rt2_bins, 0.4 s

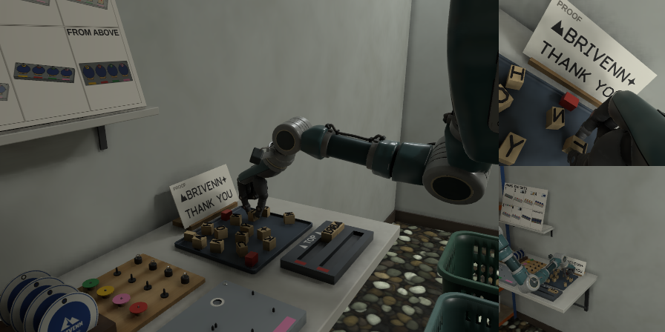R 536 -386 30, 0 0 -100, 98 -19 0, 4, tips 15 33 124, 15 60 126, 7 44 67, -10 40 59, -21 40 53. Base. Camera 87 390 412, 49 -83 -29, -87 -50 -3

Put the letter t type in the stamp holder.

0 127 127 149 128 128 130 255 128 128 128 128 128 128 128 128 127 128 128 128 128 128 127 128 128 128
